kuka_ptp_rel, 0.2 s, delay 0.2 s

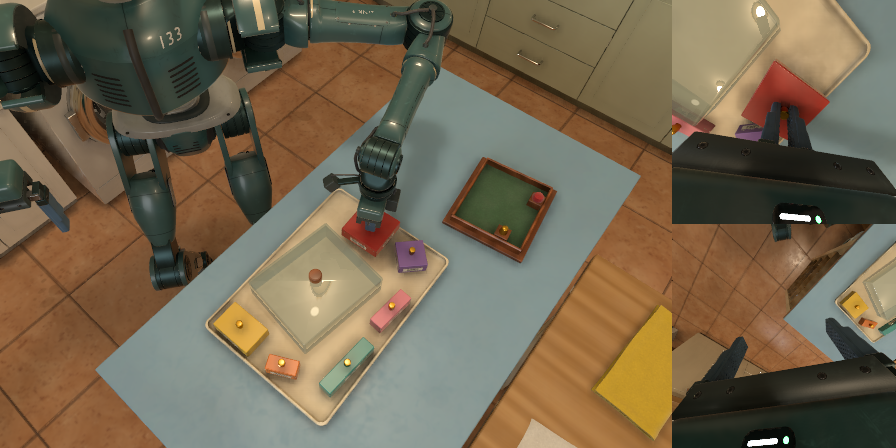R joints 106 42 -73 99 -72 115 -117, 420 -190 1129, 0 0 -100, 0 100 0, 110. L joints 80 78 -90 116 -96 82 -82, 378 361 862, 0 0 -100, -87 50 0, 12. Torso joints 354. Base. Camera 876 150 1737, -50 14 -86, 25 97 1

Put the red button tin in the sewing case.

L: PTP_REL {A1 1.70, A2 3.23, A3 2.62, A4 -4.26, A5 2.09, A6 3.58, A7 -6.54}
L: GRIP(0.0)
